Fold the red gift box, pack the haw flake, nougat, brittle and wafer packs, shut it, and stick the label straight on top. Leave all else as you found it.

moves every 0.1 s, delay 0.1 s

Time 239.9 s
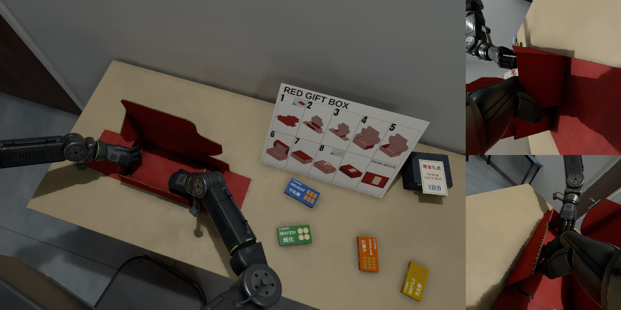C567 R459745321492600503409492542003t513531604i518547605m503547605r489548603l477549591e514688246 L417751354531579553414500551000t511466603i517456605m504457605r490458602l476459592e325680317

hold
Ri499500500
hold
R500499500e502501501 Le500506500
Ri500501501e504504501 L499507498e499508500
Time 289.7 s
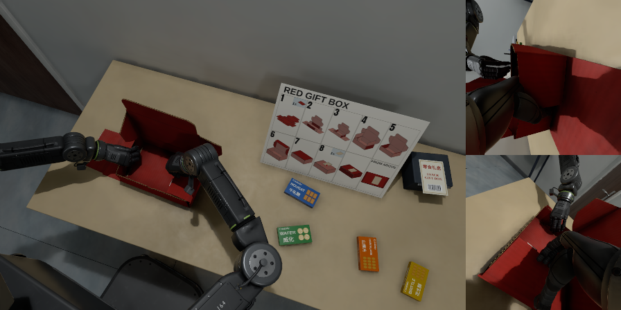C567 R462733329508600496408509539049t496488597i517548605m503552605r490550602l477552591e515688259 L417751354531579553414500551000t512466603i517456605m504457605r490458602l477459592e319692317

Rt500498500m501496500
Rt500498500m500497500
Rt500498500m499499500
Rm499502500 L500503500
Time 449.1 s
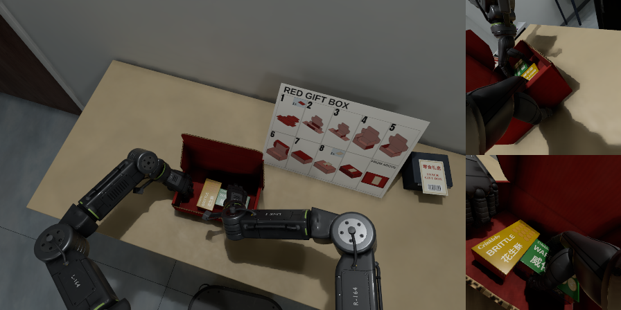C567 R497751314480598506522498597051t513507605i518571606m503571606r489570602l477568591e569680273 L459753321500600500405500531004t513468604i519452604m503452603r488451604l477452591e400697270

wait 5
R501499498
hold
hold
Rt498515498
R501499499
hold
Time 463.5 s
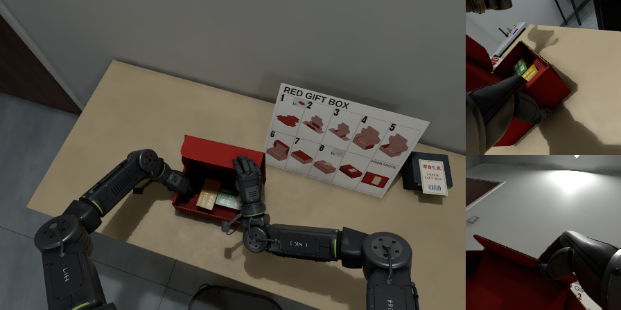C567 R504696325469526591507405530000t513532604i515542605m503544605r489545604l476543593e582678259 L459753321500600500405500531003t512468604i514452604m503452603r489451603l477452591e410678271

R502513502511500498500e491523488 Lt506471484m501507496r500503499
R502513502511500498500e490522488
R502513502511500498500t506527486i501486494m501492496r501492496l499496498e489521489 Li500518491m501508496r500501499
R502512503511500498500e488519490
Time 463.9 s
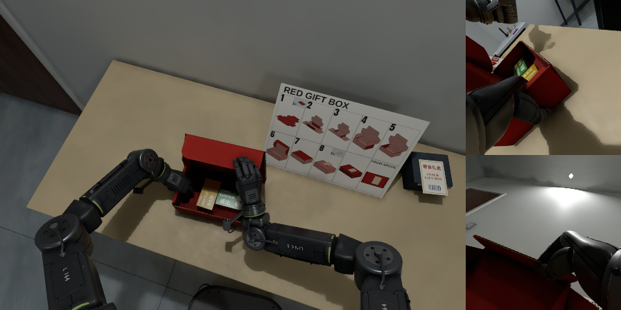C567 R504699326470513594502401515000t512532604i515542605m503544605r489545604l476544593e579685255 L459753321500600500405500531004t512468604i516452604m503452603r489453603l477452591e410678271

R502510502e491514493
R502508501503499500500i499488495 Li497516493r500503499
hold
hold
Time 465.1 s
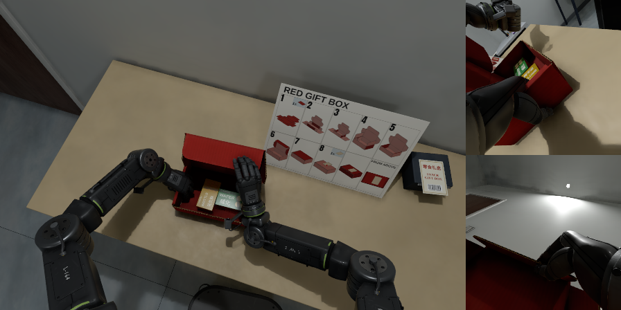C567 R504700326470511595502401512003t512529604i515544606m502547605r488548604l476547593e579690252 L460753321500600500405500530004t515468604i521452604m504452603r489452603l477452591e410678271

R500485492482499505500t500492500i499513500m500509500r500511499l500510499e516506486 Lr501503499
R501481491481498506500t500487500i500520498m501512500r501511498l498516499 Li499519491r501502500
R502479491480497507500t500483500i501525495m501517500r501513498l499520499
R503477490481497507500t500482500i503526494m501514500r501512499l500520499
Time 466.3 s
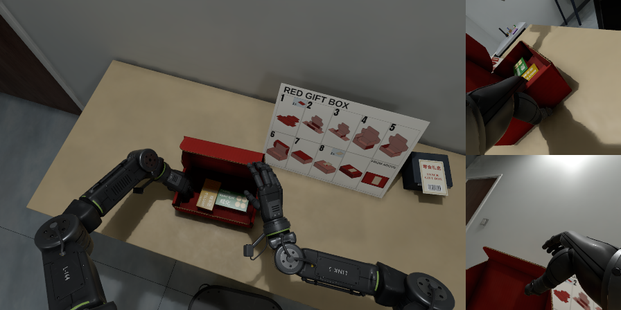C567 R515687308452548573511421560072t512496605i517581605m503582605r489582603l477582589e605683238 L459753321500600500405500531004t514468604i518451604m504452603r490452603l477452591e410678271

R538510484487494503500
R539511485486494502500
R537512489486492502500
R535514496484492503500 Lt502471484m500509495r499501500
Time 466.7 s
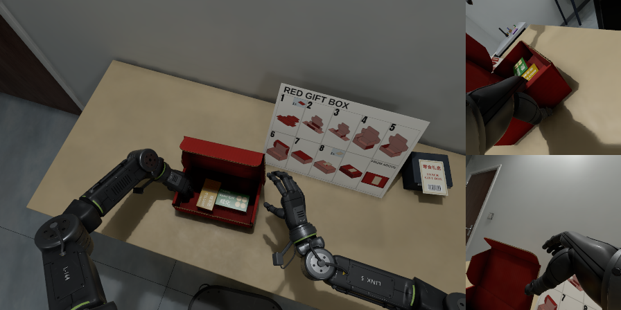C567 R527691302445558560508432573072t512496605i517581605m503582605r489582603l477582589e618675227 L459753321500600500405500531004t514468604i518452604m504452603r490452603l477452591e410678271

R530516504482491503500e520470487
R525517511481491503500e513471498
R521517516481491503500e508473506 Lr500499500
R519518518481491503500e505474512
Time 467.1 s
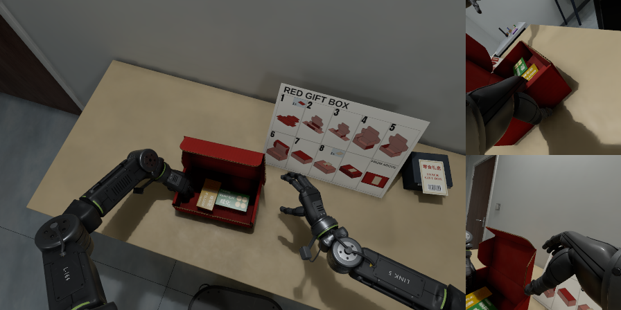C567 R536697305437567541501449586072t512496605i517581605m503582605r489582603l477582589e623665225 L459753321500600500405500531003t514468604i518452604m503452603r489452603l477452591e410678271

R518518519481491503500e502473518
R516518519482491503500e498470524 Lt501472485i499517491m501507497r501506497
R511518521482491504500
R503519524482491503500
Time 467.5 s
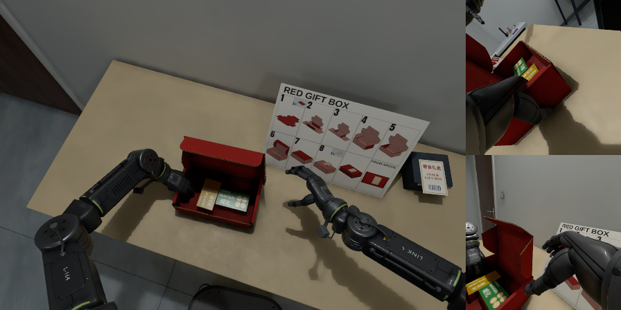C567 R541704311431570518493469595072t512496605i517581605m503582605r489582603l477582589e623656232 L459753321500600500405500531004t513468604i518452604m503452603r489453602l477452591e410678271

R494519526482492503500 Li499518491m501508496r500503499
R485518527483492502500
R480517525485493501500
R479515522487494501500 Li501519491r501503499
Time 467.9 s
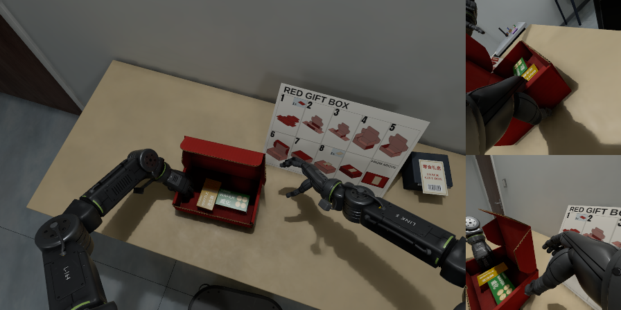C567 R537710320427569496484488598072t512496605i517581605m503582605r489582603l477582589e614648248 L459753321500600500405500531003t512468604i515452604m503452603r489452603l477452591e410678271

R482513517489495501500
R485509513492496501500
R490505509495498500500
hold
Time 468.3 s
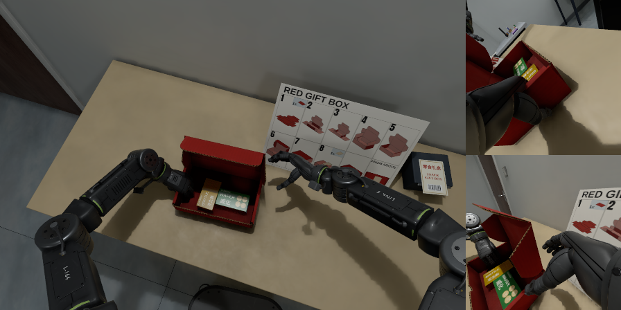C567 R532714325427567485479499598072t512496605i517581605m503582605r489582603l477582589e604645257 L460753321500600500405500531004t512468604i516452604m503452603r489452603l477452591e410678271

hold
R500500499
hold
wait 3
Lt501485494i500510496m500504498r500501500
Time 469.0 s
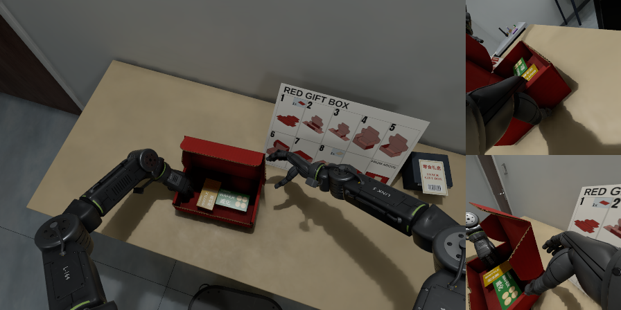C567 R531714325427567485479499598072t512496605i517581605m503582605r489582603l477582589e603645258 L459753321500600500405500531004t513468604i516451604m503452603r489452603l477452591e410678271

Lt501500500i500501500m500501500r500501500
Lt500501500i500499500m500499500r500499500l500499500
Lt500501500i500498500m500498500r500498500l500498500
Lt500501500i500498500m500498500r500497500l500497500
Lt500502500i500497500m500497500r500497500l500496500
Lt500511500i500489501m500491501r500490499l500491501
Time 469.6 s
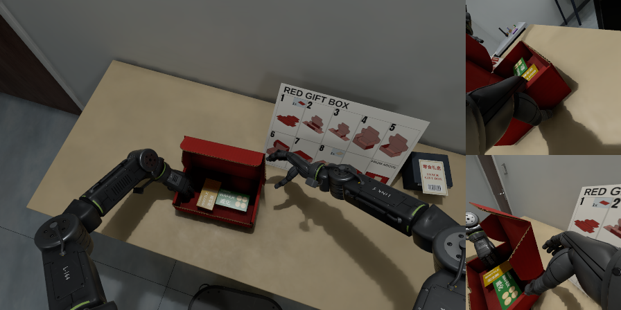C567 R531714325427567485479499598072t512496605i517581605m503582605r489582603l477582589e603645258 L459753321500600500405500531009t513471604i516449604m503449604r489449603l477449591e410678271

Lt500516500i501481500m500486501r500486499l500488501
Lt500519500i501473499m500485501r500482499l498483501
Li502475498m500488500l500485500
Li501485499m500492501
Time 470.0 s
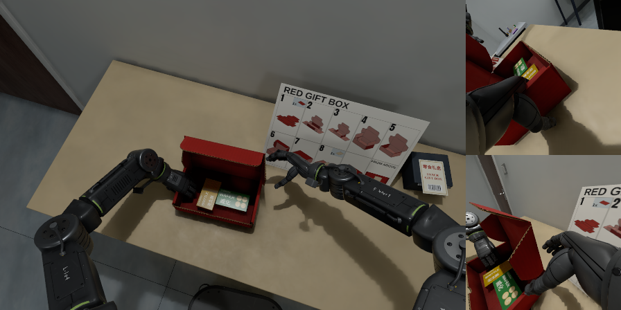C567 R531714325427567485479499598072t512496605i517581605m503582605r489582603l477582589e603645258 L459753321500600500405500531048t513489604i518423604m503434604r489432602l476432593e410678271

Li500502501m500493501
Li500510502m500494501
Li500511502m500494501
hold
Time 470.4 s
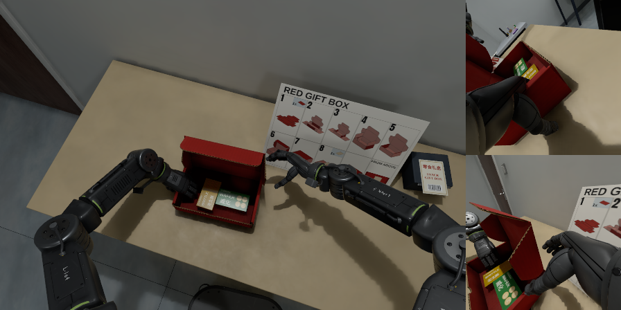C567 R531714325427567485479499598072t512496605i517581605m503582605r489582603l477582589e603645258 L459753321500600500405500531051t513492604i518427605m503429605r489429602l477428592e410678271

Lm500496501
L500496497
L499489494
L498477489
L497465486m500502500
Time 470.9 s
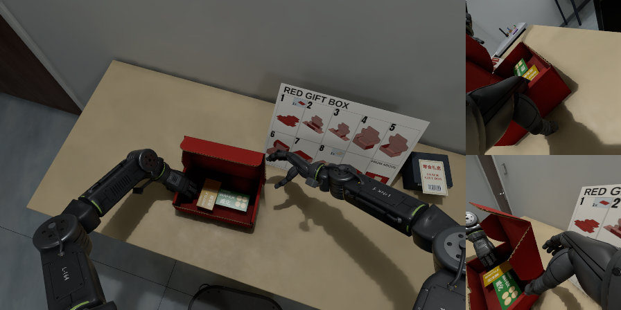C567 R531715325427567485479500598072t512496605i517581605m503582605r489582603l477582589e603645258 L459751320500600500405500531052t513492604i518429606m503426606r489429602l477428592e407676269

L495456484m500503499
L494452486
L495450488499497499500
L496450488498492497500m500501500
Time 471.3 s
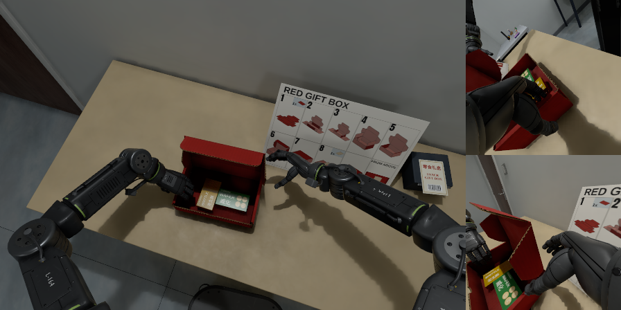C567 R531714325427567485479499598072t512496605i517581605m503582605r489582603l477582589e603645258 L458737316500600500405499531051t513492604i518429606m503429605r489429602l477428592e398668265

L498453488497487496500
L500457487497484495500
L501461488497482494500
L503463489497481494500
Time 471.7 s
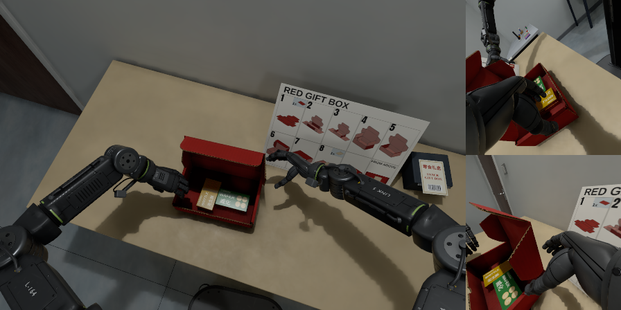C567 R531714325427567485479499598072t512496605i517581605m503582605r489582603l477582589e603645258 L457721312504600498401504516050t513492604i518429606m503429605r489429602l477428592e391661259

L504465490497481494500
L507466492497481494500
L510467494497481494500
L514468497497481494500
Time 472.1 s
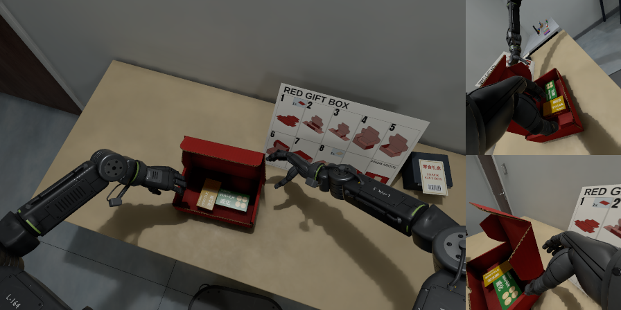C567 R531714325427567485479499598072t512496605i517581605m503582605r489582603l477582589e603645258 L459709309511599497401511493050t513492604i518429606m503429605r489429602l477428592e385654254

L516468499497481493500
L519469500497481493500
L519469500497481493500
L520470500497481494500
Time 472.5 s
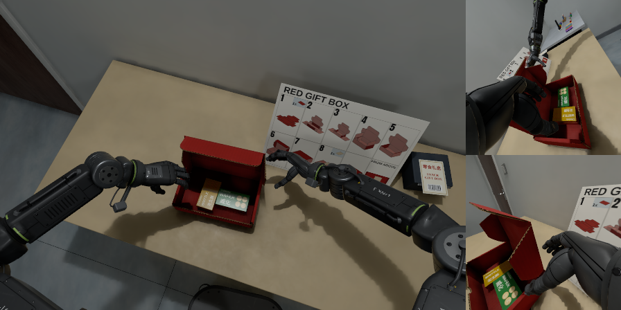C567 R531714325427567485479499598072t512496605i517581605m503582605r489582603l477582589e603645258 L464699309519598497406517471050t513492604i518429606m503429605r489429602l477428592e384650251

L520470500497481494500
L521470501497480494500
L521470501497480494500e501494505
L521470501497481494500
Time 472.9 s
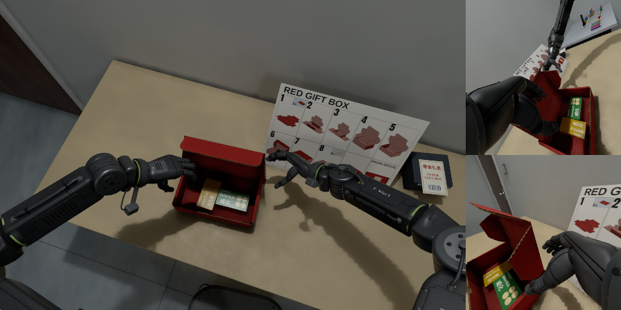C567 R531714325427567485479499598072t512496605i517581605m503582605r489582603l477582589e603645258 L471689310526597499417522449050t513492604i518429606m503429605r489429602l477428592e384648252

L520472503498481494500
L521475506498481494500
L522480510497480494500
L523485515497480494500
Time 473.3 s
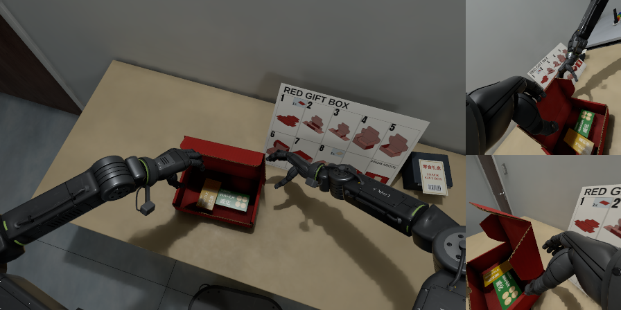C567 R531714325427567485479499598072t512496605i517581605m503582605r489582603l477582589e603645258 L478679312532595502432525431050t513492604i518429606m503429605r489429602l477428592e385648255

L524490519498480494500
L524493522498481494500
L525495523498481494500
L526497524498481494500
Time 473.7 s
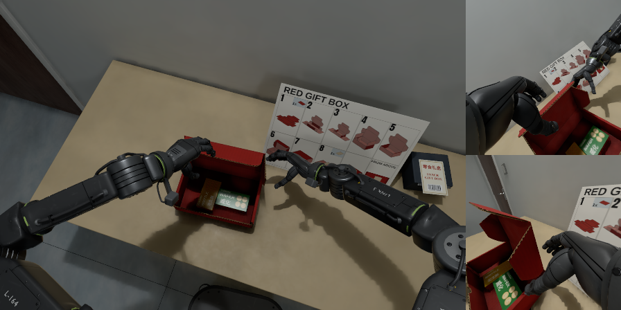C567 R531714325427567485479500598072t512496605i517581605m503582605r489582603l477582589e603645258 L486676319537592507451526417050t513492604i518429606m503429605r489429602l477428592e392653264

L526500527498481494500
L527505530498482494500
L525511531498485496500
L521517529499490498500
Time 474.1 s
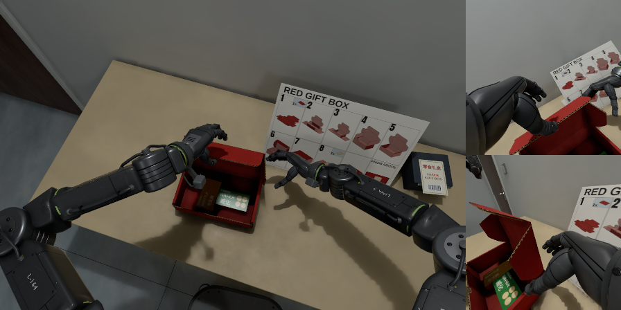C567 R531714325427567485479499598072t512496605i517581605m503582605r489582603l477582589e603645258 L495676329542590513472526408050t513492604i518429606m503429605r489429602l477428592e403660274

L515518524
L510517518
L506512511
L503507505
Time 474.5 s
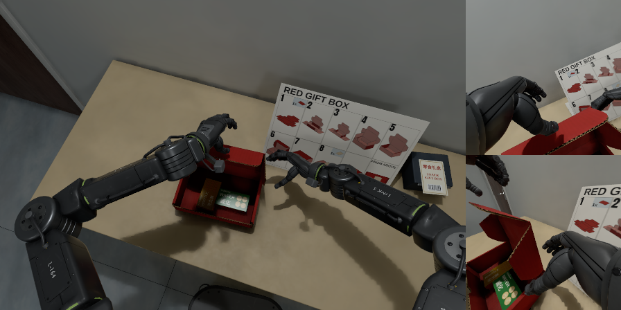C567 R531714325427567485479499598072t512496605i517581605m503582605r489582603l477582589e603645258 L500682337542590515478526406050t513492604i518429606m503429605r489429602l477428592e409664278

hold
hold
hold
hold
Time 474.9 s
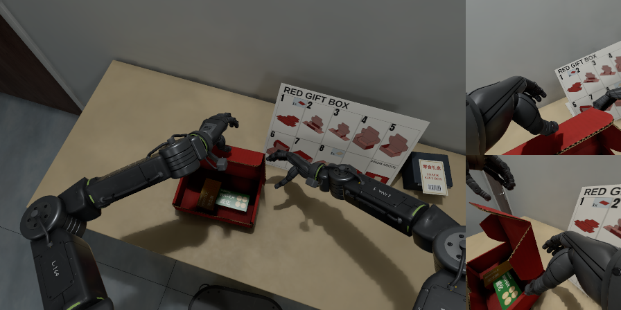C567 R531714325427567485479499598072t512496605i517581605m503582605r489582603l477582589e603645258 L501683338542590515478526406050t513492604i518429606m503429605r489429602l477428592e409665278

hold
hold
L500499498
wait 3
R497500500
R493502502 L500501498
R489504504 L500503498
R486506505 L499505497
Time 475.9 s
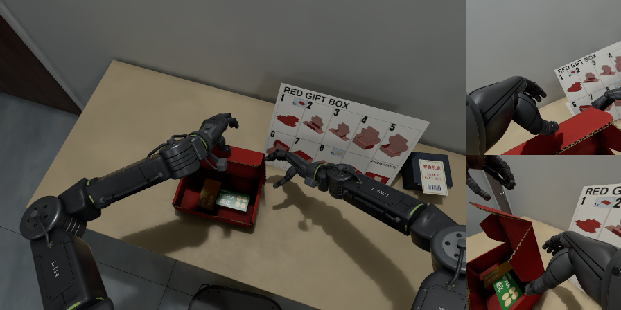C567 R530715326427567485479499598072t512496605i517581605m503582605r489582603l477582589e602646259 L501684338542590515478526406050t513492604i518429606m503429605r489429602l477428592e409665278

R484507506 L499506497
R483508506500500500500 L499506497
R485507505 L500506497
R487506505 L500505497
